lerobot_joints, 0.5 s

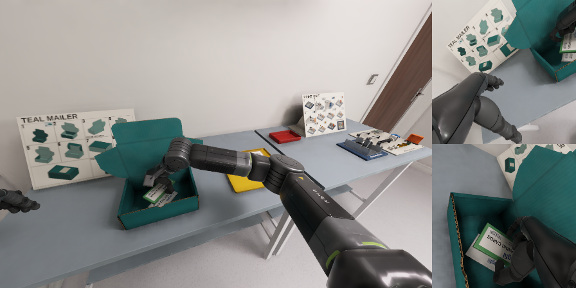R joints 81 21 -75 94 62 -67 27, 524 33 64, 0 0 -100, 72 70 0, 32, tips 15 14 110, 16 79 110, 6 45 63, -10 42 56, -22 42 51. L joints 56 60 -15 133 69 -111 47, 388 296 195, 0 0 -100, -100 0 0, 96, tips 15 12 123, 21 -106 124, 4 -106 125, -13 -107 122, -28 -104 102. Torso joints 256. Base. Head -20 29. Camera 115 -29 506, 79 -30 -54, -34 -94 3
{"right_j1.pos": 81.2, "right_j2.pos": 21.4, "right_j3.pos": -75.1, "right_j4.pos": 93.7, "right_j5.pos": 62.0, "right_j6.pos": -67.3, "right_j7.pos": 27.3, "right_grip.pos": 34, "right_thumb_x.pos": 15.0, "right_thumb_y.pos": 14.2, "right_thumb_z.pos": 110.2, "right_index_x.pos": 15.7, "right_index_y.pos": 78.7, "right_index_z.pos": 109.9, "right_middle_x.pos": 6.4, "right_middle_y.pos": 44.7, "right_middle_z.pos": 62.7, "right_ring_x.pos": -10.5, "right_ring_y.pos": 42.2, "right_ring_z.pos": 55.7, "right_little_x.pos": -22.1, "right_little_y.pos": 41.9, "right_little_z.pos": 50.6, "left_j1.pos": 56.4, "left_j2.pos": 60.0, "left_j3.pos": -15.1, "left_j4.pos": 132.5, "left_j5.pos": 69.3, "left_j6.pos": -110.7, "left_j7.pos": 46.7, "left_grip.pos": 100, "left_thumb_x.pos": 15.0, "left_thumb_y.pos": 12.0, "left_thumb_z.pos": 123.1, "left_index_x.pos": 21.1, "left_index_y.pos": -105.7, "left_index_z.pos": 124.2, "left_middle_x.pos": 4.0, "left_middle_y.pos": -106.2, "left_middle_z.pos": 125.3, "left_ring_x.pos": -12.6, "left_ring_y.pos": -106.9, "left_ring_z.pos": 121.5, "left_little_x.pos": -28.2, "left_little_y.pos": -104.4, "left_little_z.pos": 102.2, "t1.pos": 255.7, "forward.pos": 0.0, "left.pos": 0.0, "turn_left.pos": 0.0, "pan.pos": -19.9, "tilt.pos": 28.7}

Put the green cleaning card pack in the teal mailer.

{"right_j1.pos": 75.8, "right_j2.pos": 21.9, "right_j3.pos": -77.6, "right_j4.pos": 93.1, "right_j5.pos": 56.7, "right_j6.pos": -62.4, "right_j7.pos": 27.6, "right_grip.pos": 18, "right_thumb_x.pos": 15.6, "right_thumb_y.pos": 21.5, "right_thumb_z.pos": 109.7, "right_index_x.pos": 16.5, "right_index_y.pos": 71.9, "right_index_z.pos": 108.3, "right_middle_x.pos": 6.4, "right_middle_y.pos": 44.6, "right_middle_z.pos": 63.2, "right_ring_x.pos": -10.7, "right_ring_y.pos": 42.4, "right_ring_z.pos": 55.6, "right_little_x.pos": -21.5, "right_little_y.pos": 41.4, "right_little_z.pos": 50.8, "left_j1.pos": 56.5, "left_j2.pos": 60.1, "left_j3.pos": -15.0, "left_j4.pos": 132.4, "left_j5.pos": 69.5, "left_j6.pos": -110.7, "left_j7.pos": 46.7, "left_grip.pos": 100, "left_thumb_x.pos": 15.0, "left_thumb_y.pos": 12.0, "left_thumb_z.pos": 123.1, "left_index_x.pos": 21.1, "left_index_y.pos": -105.7, "left_index_z.pos": 124.2, "left_middle_x.pos": 4.0, "left_middle_y.pos": -106.2, "left_middle_z.pos": 125.3, "left_ring_x.pos": -12.6, "left_ring_y.pos": -106.9, "left_ring_z.pos": 121.5, "left_little_x.pos": -28.2, "left_little_y.pos": -104.4, "left_little_z.pos": 102.2, "t1.pos": 255.0, "forward.pos": 0.0, "left.pos": -0.1, "turn_left.pos": 0.0, "pan.pos": -19.9, "tilt.pos": 28.8}
